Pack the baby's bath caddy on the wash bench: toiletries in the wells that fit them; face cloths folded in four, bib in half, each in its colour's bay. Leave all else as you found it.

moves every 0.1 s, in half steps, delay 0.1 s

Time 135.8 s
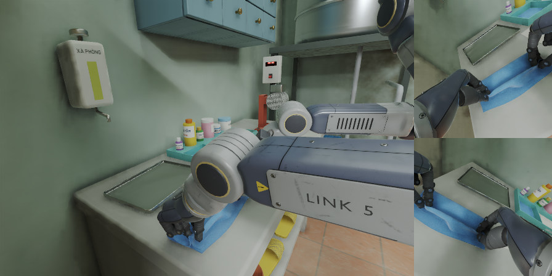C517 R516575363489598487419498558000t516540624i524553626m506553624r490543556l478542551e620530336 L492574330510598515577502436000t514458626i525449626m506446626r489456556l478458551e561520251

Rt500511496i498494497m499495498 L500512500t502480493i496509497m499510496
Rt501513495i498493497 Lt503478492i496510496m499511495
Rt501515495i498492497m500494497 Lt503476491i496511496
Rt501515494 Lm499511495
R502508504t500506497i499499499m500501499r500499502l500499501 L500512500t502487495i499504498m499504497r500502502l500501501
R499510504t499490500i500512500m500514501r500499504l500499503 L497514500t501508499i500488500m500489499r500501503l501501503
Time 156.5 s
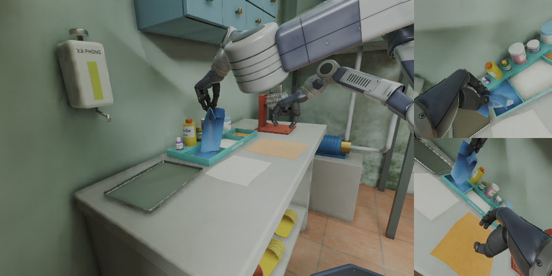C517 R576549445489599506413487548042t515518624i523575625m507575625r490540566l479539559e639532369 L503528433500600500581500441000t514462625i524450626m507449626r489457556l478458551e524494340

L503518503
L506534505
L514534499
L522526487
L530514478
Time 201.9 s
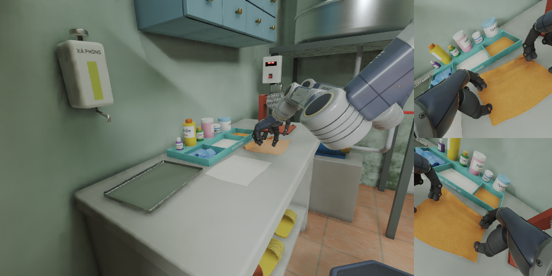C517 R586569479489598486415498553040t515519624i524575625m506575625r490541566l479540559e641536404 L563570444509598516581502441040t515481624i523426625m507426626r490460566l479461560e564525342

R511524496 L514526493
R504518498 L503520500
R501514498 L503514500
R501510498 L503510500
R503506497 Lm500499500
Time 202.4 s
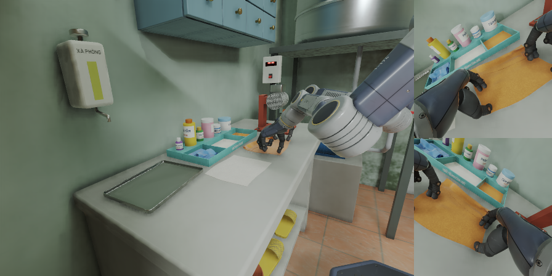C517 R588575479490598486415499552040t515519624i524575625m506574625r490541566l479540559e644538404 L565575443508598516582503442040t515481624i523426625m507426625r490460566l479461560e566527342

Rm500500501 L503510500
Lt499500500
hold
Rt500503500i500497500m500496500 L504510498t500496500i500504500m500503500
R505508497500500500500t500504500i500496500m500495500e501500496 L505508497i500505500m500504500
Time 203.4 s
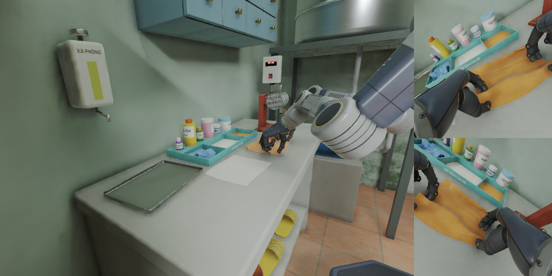C517 R589575478489599487415497552025t515527624i524568625m506567625r490541566l479540559e646538403 L566575441508598516582503443027t516474624i523435625m507430625r490460566l479461560e566528341

R511506494t500501501i500496501 L511508494500500500500t499497500i500505500m499505500
R509506492500500500500t500501501i500495500m500496501 L511508494500500500500t500496500i500505500m499506500
R508506494t500502500i500493499m500495500 L511508494500500500500t500496500i500506500m500506500
R508508494t500502500i500493499m500495500 L510508495i500506500m500505500
Rt500503500i500495500m500495500 Lt500497500i500506500m500505500
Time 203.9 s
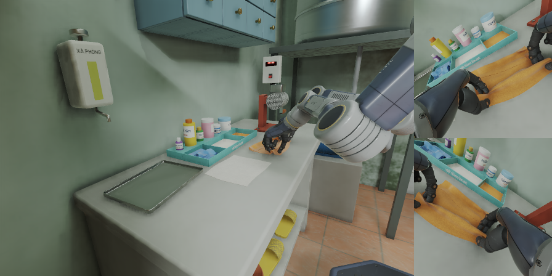C517 R591575476487598488415496552012t515533624i524560625m506561625r490541566l479540559e650540402 L568575441506598517582504443013t515467624i524443626m506436625r490460566l479461560e568529340

R505506497i500496501m500496501 Lt500497501i500506500m500505500
Rt500502501i500496500m500496501 L504508498t500497500i500506499m500505500
Rt500502501i500494500m500496501 Lt500496500i500507498m500505500
Rt500503500i500494499m500495500 Lt500495500m500505500
R504508498t500505500i500493499m500495500 Lm500505500
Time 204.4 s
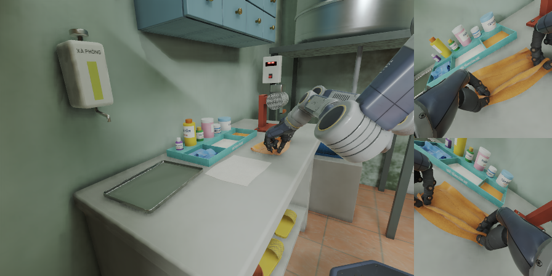C517 R591575476487598488415496552002t515536625i524553626m506555625r490541566l479540559e651540401 L569575440507598517582504443001t515463624i524451625m507443625r490460566l479461560e568529340

Rt500506500m500495500 Lm500505500
Ri499496499m500495500 L501510498t500500499m500505500
Rt500501499m500497500 Lm500505500
Rt500511496i497495498m499495498 Lm500505500
Rt501520493i496491497m499492496r500500497l500500498 Li499499500m499505500
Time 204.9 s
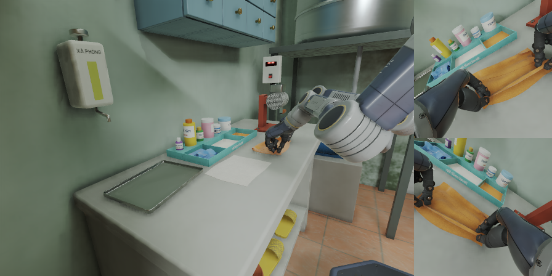C517 R591575476487598488415496552000t515537625i524549625m507551626r490541566l479540559e651540401 L568575441507598517582504443000t515464625i524452625m507449625r490460566l479461560e568529340

Rt502526490i496489495m499489494 Lt501495499i499501500m499501499
Rr500500497l501500497 Lt501487496i498504498m499504497r500500498l500500498
Rr500500497 Lt502480493i497509497m499508496r500500497
Rm496490495l501501498 Lt502479492i497509496m499509496r500500497l501500497
Rr500500497l500500498 Lr500500497
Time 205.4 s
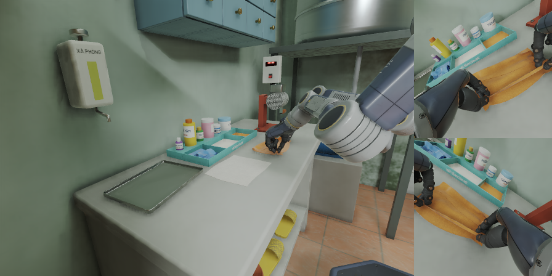C517 R591575476487598488415496552000t516538625i525549625m508551625r490540561l479540556e651540401 L569575441507598517582504443000t515462624i524451625m506450625r490460563l479461558e568529340

Rm497489495l500500498 Li497510496r500500497l501499497
Ri496490496r500501497l500500498 Lr500500497
Rl500501498 Lr500500497l500500498
Rr500501498l500501498 Lt502479492m499509496r500499497l500500498
Rr500501498 Ll500500498
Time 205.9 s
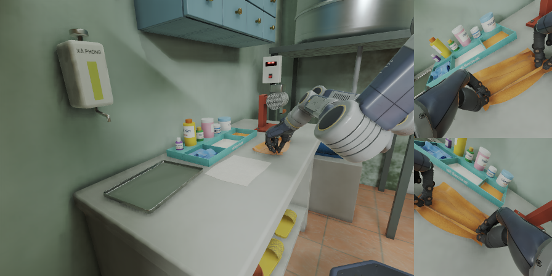C517 R591575476487598488415496552000t516539625i525549625m506551625r490541558l479541553e651540401 L569575441507598517582504443000t515462624i525452625m506450624r490460559l479460554e568529340

Rl500501499 Lr500499498l500499498
Rr499501499l500501499
Rr499501499 Lr499499499l500499499
Lm501508496l500499499
Lr500499499
Lr500498499
hold
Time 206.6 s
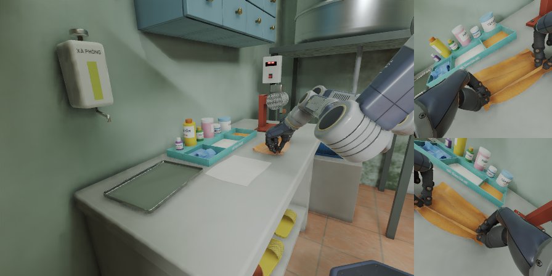C517 R591575476487598488415496552000t516539625i525549625m506551625r490543556l478542551e651540401 L569575441507598517582504443000t516462624i525452625m506451624r490458556l478458551e568529340

Li495510496
Lm498509496
hold
R503504500t502524491 L498504499
R497488503500504500500 L490488502499502502500e485488505
R492468506500506500500t502523491 L482468508499506502500m501508496
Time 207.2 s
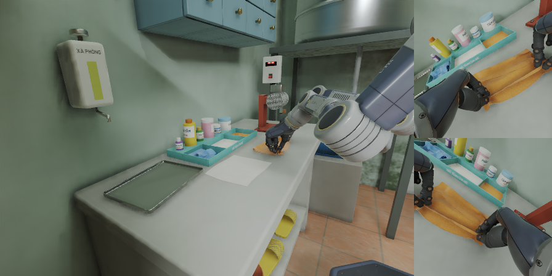C517 R591574476487598488415496553000t516539625i525549625m506551626r490543556l478542551e650540401 L568574441507598516581504442000t515462624i523451625m504452624r490457556l478458551e566528341

R489450509500508500500 L475450513500508500500t502482494i498509497m501506497
R488442511502508501500t501518494i497493497m499493496 L474442514502508501500t501488496i499506497m501504498
R482442514502506501500t500513496i498495498m500495498r500501500e449476506 L474444520503508503500t501489497i499506498
R476444519502506501500e443472511 L473446524503506503500t501487496
R467446522502504504500e446470516 L465442528503504503500t500485495i497508497m499506497
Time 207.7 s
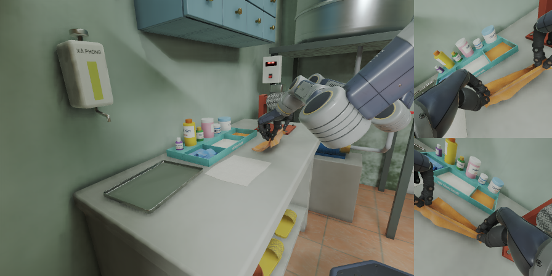C517 R586559480486598489419495558000t516539625i525550626m506551626r490543556l478542551e638534403 L561559447506598517577506437000t516462625i525451625m507451625r490457556l478458551e560521344

R463446524502502504500 L459438528502502504500t500489497i498506498m499504499
R459444528503500505500 L458438530503500505500
R457444531503500505500 L459442528505500504500i498506498m500504498e477462523
R457446531505500504500 L459444525505500504500
R461450527505500504500 L463448524505500504500t500488496m500505497
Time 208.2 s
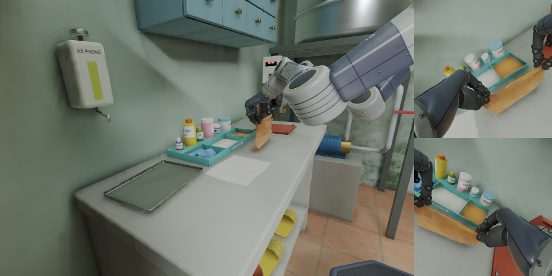C517 R574544489482598492420490559000t516539625i525550626m507551626r490543556l478542551e624525411 L548543455503598520576511436000t516462625i525451625m506451625r490457556l478458551e554511351

R471458517503500505500 L472460520505500504500
R484468510 L481472515m499505498
R493484505 L492484506
R500496500502500501500 L500496500500500503500
L501500498
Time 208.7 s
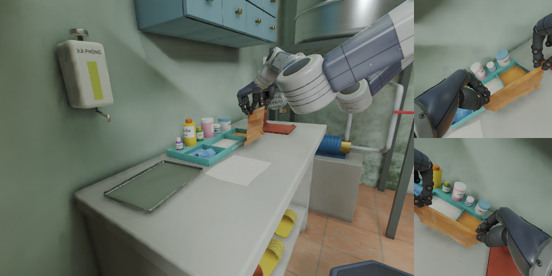C517 R569537492480598493420487559000t516539625i525550626m507551626r490543556l478542551e620521414 L544537459501598522576513436000t516462625i525451625m506451626r490457556l478458551e552507354

hold
R501498498
hold
hold
R500498497
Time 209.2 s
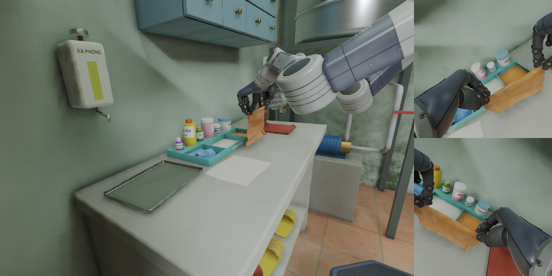C517 R569537492479598493420487558000t516539625i525550626m507551626r490543556l478542551e620521413 L543537459500598522576514436000t516462625i525451625m506451626r490457556l478458551e552507354

hold
hold
hold
hold
hold
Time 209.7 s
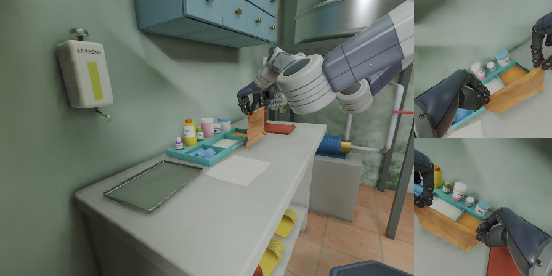C517 R569537491479598493420487558000t516539625i525550626m507551626r490543556l478542551e620521413 L543537459500598522576514436000t516462625i525451625m506451626r490457556l478458551e552507354

hold
hold
hold
R514512491498500499500 L512512489500500497500
R526526483498500496500e513512485 L523528480497500495500
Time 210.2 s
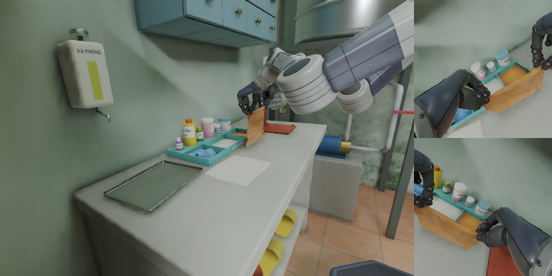C517 R569537491479598493420487558000t516539625i525550626m507551626r490543556l478542551e620521413 L544537458501598522576514436000t516462625i525451625m506451626r490457556l478458551e552507354

R533532478497500495500 L530536475495500496500
R534534474497500495500 L535538472497500497500e507520483
R538536472497500497500 L538540469498500496500
R540536469497500497500 L539542468497500497500
R542540470495500496500 L538542469495500496500
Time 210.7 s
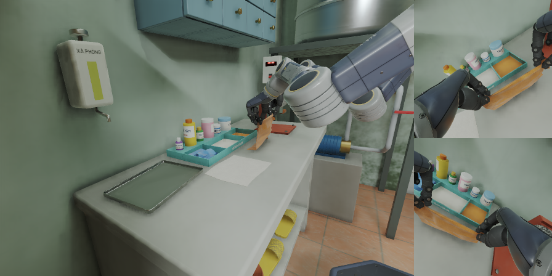C517 R578547484483598491420492559000t516539625i525550626m507551626r490543556l478542551e627527408 L553548451505598519576509436000t516462625i525451625m506451626r490457556l478458551e555513348

R542542470497500495500 L539538471
R539540471498500496500e545526476 L538538469497500497500
R538538469497500497500e544524477 L537536466495500496500e513522476
R539534468495500496500e550522480 L539532465e513520476
R540532469497500495500i497493498m499494497e556522482 L542528465497500497500e515522476
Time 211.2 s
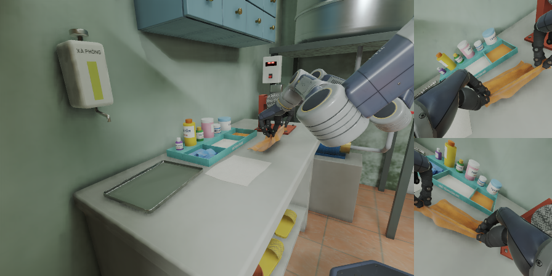C517 R589559476487598488419496559000t516539625i525550626m507551626r490543556l478542551e640535401 L564559442508598516577504436000t516462625i525451625m506451626r490457556l478458551e560521342

R542530470498500496500t500515494i497493497m499493496e560522486 L543530466495500496500e518522479
R539530471497500497500t501517494i497491497m499492496 L539534471495500496500e520522480
R527532478t501520493i497491497m499492496 L526534480e517516483
R512534489t501522492m499491495 L514532491
R503536497t501519493m499492496 L501534498
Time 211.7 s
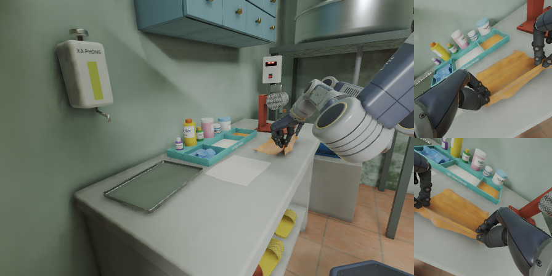C517 R598568469489598486419499559000t516539625i525549625m506551625r490543556l478542551e659541397 L573569435510599513577501436000t516462625i525451625m506451626r490457556l478458551e565528336

R496534502502500501500t500514496i497494498m500494498 L496534502502500501500
R497528503t500513496i498495498m500495498 L495526503
R499520502 L496520502502500501500
R500510500
Rt501514495m500495497 L501506498t500487496i497507498
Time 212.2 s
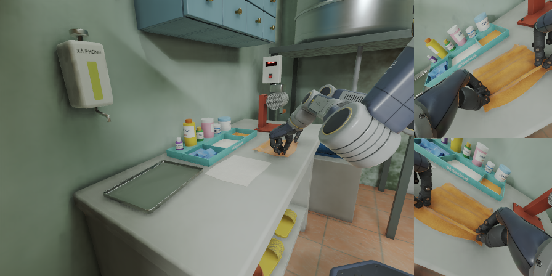C517 R597574470488598487419498559000t515538626i525549625m506550625r490543556l478542551e661542396 L572575436510598515577502436000t516462625i525451625m506452625r490457556l478458551e567529335

Rt501516495i497494498m500494497 Lt500485495i497508497m500506497
Rt501518494i497493498m500493497 Lt500483495
R503506500t501519493i497493497 L503506497t501483494i497508497
R508508494t500510496i499499499m500500498r500499502l500499501 L511508494t500491496i498501499m500499498r500501502l500501501
R516510488t500494499i501515502m500513500r500499504l501499503 L519508487t499506499i501488502m500486501r500503506l500501503
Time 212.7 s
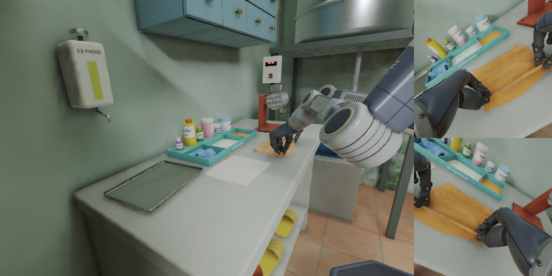C517 R598575469488599488420498559000t516539625i525550626m507552625r490543556l478542551e662542396 L572575436509598515577502436000t516462625i525451625m507451625r490457556l478459551e568530334

R520508486t499482499i501522501m500521500r500496507l501497506 L522508484t499517499i499482500m500478501r500502508l501503506e505506488
R520506486t499479500i499520499m500521501r500498507l501498507 L519506485t499519500i501476500m500480501r500501507l501502507
R515506489t499480500i498515498m499518502r500499505 L513506488t499518500i499482498m499480501
R508504491t499486500i498506499m499512502r500501503l500500502 Lt499513500m499484501r500500502
R504498495t499490500i500501500m499509502r500500502l500500501 L504498498t499510500i499498500m499488501
